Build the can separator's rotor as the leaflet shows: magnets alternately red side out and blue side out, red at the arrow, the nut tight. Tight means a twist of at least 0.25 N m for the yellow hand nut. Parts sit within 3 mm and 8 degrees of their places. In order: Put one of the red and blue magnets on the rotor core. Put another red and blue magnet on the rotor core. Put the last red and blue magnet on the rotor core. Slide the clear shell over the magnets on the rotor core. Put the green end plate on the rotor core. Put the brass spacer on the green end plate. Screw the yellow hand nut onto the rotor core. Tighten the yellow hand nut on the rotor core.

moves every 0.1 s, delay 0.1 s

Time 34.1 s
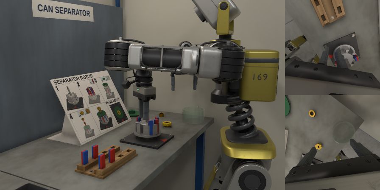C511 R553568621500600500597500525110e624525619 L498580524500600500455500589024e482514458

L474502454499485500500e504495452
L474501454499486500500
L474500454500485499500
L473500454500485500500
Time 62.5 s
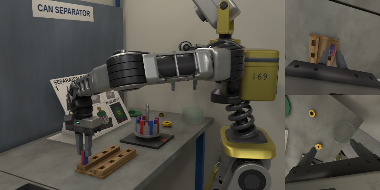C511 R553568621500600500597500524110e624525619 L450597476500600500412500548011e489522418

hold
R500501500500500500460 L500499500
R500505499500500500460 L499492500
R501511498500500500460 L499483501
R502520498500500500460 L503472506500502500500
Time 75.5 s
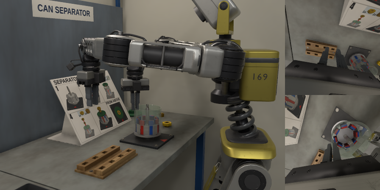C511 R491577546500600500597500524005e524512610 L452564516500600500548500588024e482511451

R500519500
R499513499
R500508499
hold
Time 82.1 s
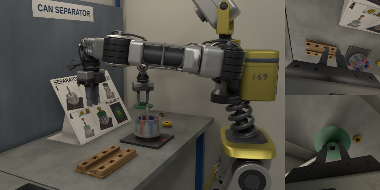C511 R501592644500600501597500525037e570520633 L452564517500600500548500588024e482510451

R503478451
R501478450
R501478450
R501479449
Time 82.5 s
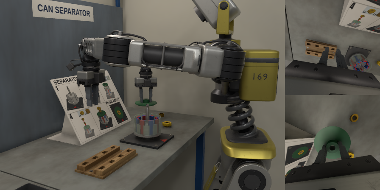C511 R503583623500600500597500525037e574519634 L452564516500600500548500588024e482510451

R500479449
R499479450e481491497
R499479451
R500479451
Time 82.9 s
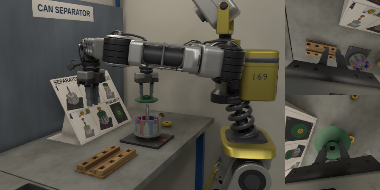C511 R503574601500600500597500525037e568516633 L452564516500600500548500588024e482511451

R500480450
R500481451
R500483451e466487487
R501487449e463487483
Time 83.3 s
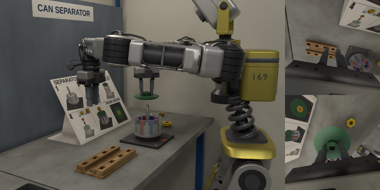C511 R503566580500600500597500525037e555512630 L452564516500600500548500588024e482511451

R502491448e462488480
R502496450e463489477
R501499456
R500506472
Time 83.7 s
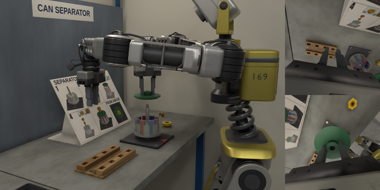C511 R504562557500600500597500525037e538507621 L452564516500600500548500588024e482510451

R499511487
R499509497
hold
R500500500
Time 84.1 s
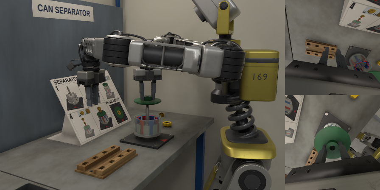C511 R504566550501600500597500525037e532507616 L452564517500600500548500588024e482511451

hold
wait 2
R500503501
R500507501
R501510500
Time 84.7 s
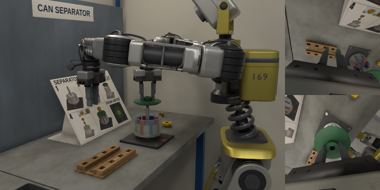C511 R504566550500600500597500525037e532508616 L452564516500600500548500588024e482510451

R501513500
R500517500
R500520500499500500500
R500521500
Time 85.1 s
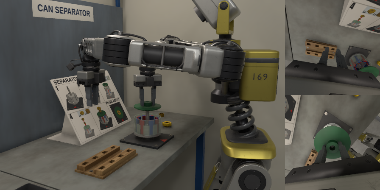C511 R504573550500600500597500525037e531511616 L452564516500600500548500588024e482510451

R500520500
R500514500
R500508500
R500503500
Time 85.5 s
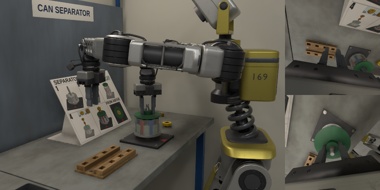C511 R504581550500600499597500525037e531516616 L451564516500600500548500588024e482511451

hold
hold
R500501500500500500515
hold
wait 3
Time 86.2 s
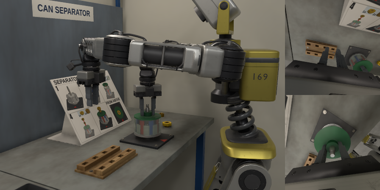C511 R504582550501600499597500525037e531516616 L452564516500600500548500588024e482510451

hold
R500500500
hold
R500495500
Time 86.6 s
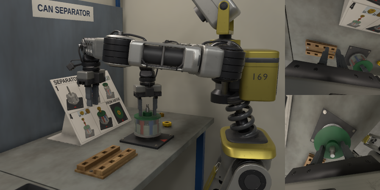C511 R504582550501600499597500525052e531516616 L452564516500600500548500588024e482511451

R500488500
R501478503e504487502
R501465507e509480505
R504467518
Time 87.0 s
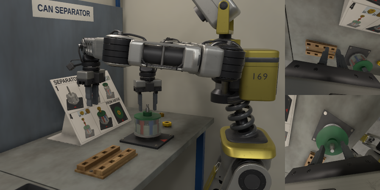C511 R504575551501600499597500525052e531513617 L451564516500600500548500588024e482510451

R507481534
R510496547
R513506551
R513511550501500500500
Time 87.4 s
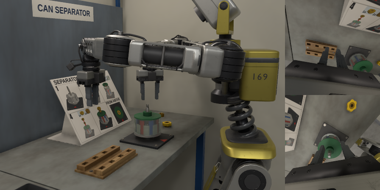C511 R508568567500600499597500525052e545511625 L452564516500600500548500588024e482511451

R511513549
R510515549
R510515550
R510515550
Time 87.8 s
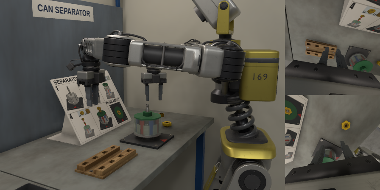C511 R513574588500600499597500525052e567516633 L452564516500600500548500588024e482510451

R510516550
R511517549
R511516549
R511515549
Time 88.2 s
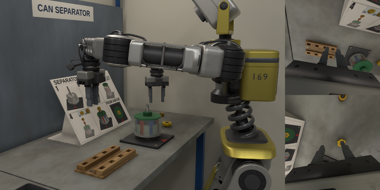C511 R517582610500600499597500525052e584519634 L452564516500600500548500588024e482510451

R511515550
R511516550
R511516549
R510518545
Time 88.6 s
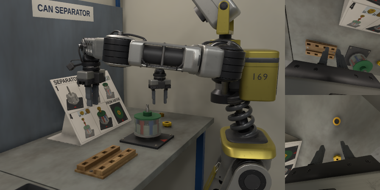C511 R522588632500600499597500525052e592520633 L452564516500600500548500588024e482511451

R510523539
R507524526
R503521511
R500514502
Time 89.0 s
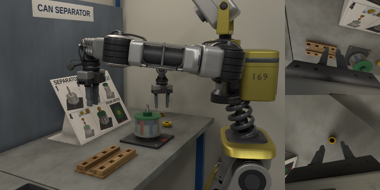C511 R526598646500600499597500525052e593520633 L452564516500600500548500588024e482510451

hold
R500501499
hold
hold
R499507500
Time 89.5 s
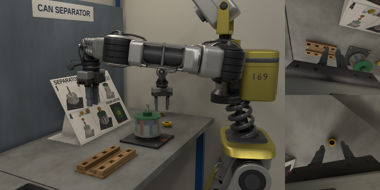C511 R526601647500600500597500525052e592520633 L452564516500600500548500588024e482510451

R498515500
R498519501
R499517501
R499511500
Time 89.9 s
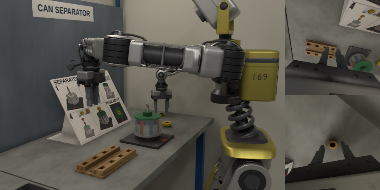C511 R525606647500600500597500525052e589521633 L452564516500600500548500588024e482510451

R500505500
hold
hold
R500499500500500501460
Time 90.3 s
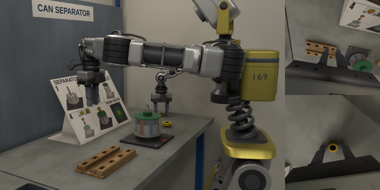C511 R525609647500600500597500525052e588522633 L452564516500600500548500588024e482510451

R500500500500500501460
R500500501500500500468
hold
R500499500
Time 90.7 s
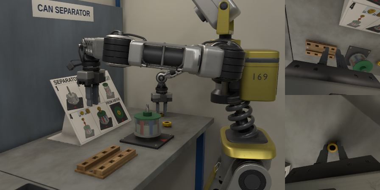C511 R525609647500600500597500525029e588522633 L452564516500600500548500588024e482510451

R500493500
R499485498
R497478487
R495474474
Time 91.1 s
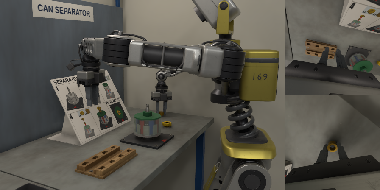C511 R525606647500600500597500525029e590521633 L452564516500600500548500588024e482510451

R493475464
R491478458
R490479455
R489479455
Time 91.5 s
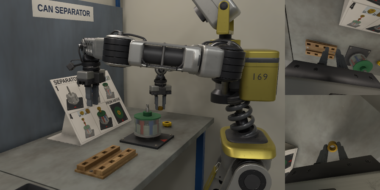C511 R522595632500600500597500525029e592520633 L452564516500600500548500588024e482510451

R489480455
R489480454
R490480454
R491479454
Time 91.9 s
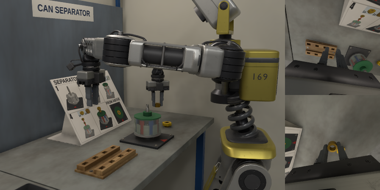C511 R517586612500600500597500525029e585520634 L452564516500600500548500588024e482510451

R490479454e468495500 Le500501500
R489480455
R489481456
R490481456
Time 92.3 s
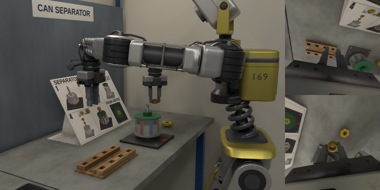C511 R513577592500600500597500525029e572519634 L452564516500600500548500588024e482511451

R489480455
R489480454
R489482453e453486480
R489485453e454485476
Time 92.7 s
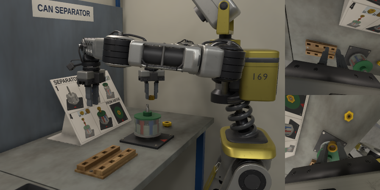C511 R508568572500600500597500525029e552516629 L452564516500600500548500588024e482511451

R489490455e457492474
R491497460e463498474
R496507474e478502484
R499512489e492503494
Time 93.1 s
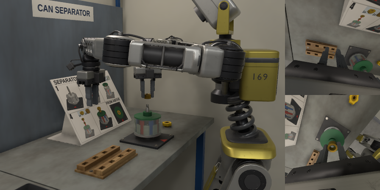C511 R504564553500600500597500525029e534512618 L451564516500600500548500588024e482511451

R500509498e498504498
hold
hold
hold
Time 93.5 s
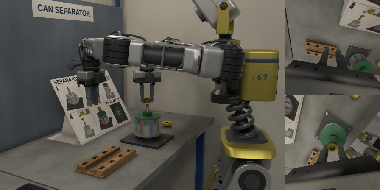C511 R503568550500600500597500525029e531513616 L452564516500600500548500588024e482511451

R502501501
R502502501
R502505500
R501507500
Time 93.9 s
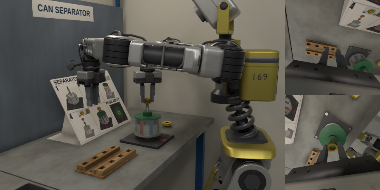C511 R504568550500600500597500525029e532514617 L452564516500600500548500588024e482511451

R500509500
R500512501
R500515500
R500515500
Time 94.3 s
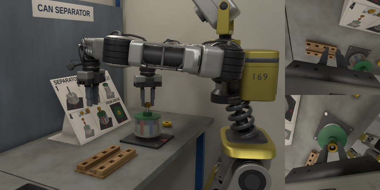C511 R504573550500600500597500525029e532516617 L452564516500600500548500588024e482511451

R500511500
R500507500
R500503500
hold
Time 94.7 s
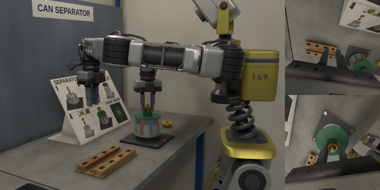C511 R504577550500600500597500525029e531518617 L452564516500600500548500588024e482511451

hold
R500500500500500500515
hold
hold
hold
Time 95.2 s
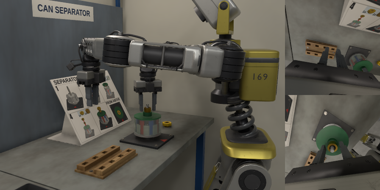C511 R504577550500600500597500525044e531518617 L452564516500600500548500588024e482511451

R500497500
R500490500
R502482505500498500521
R506475513500495500500
R512478524500491500500
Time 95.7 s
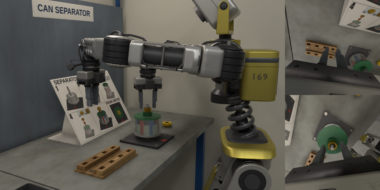C511 R504573551500600500597500526061e532517618 L451564516500600500548500588024e482511451

R518489535500486500500
R521500541500483500500
R522506542501483500500
R521511540501483500500
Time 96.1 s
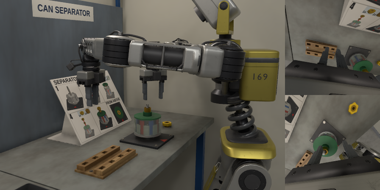C511 R511568565499600499590501544065e548516627 L452564516500600500548500588024e482511451

R520517538501482499500
R519523535500482499500
R518529532500482500500
R517533531501482500500
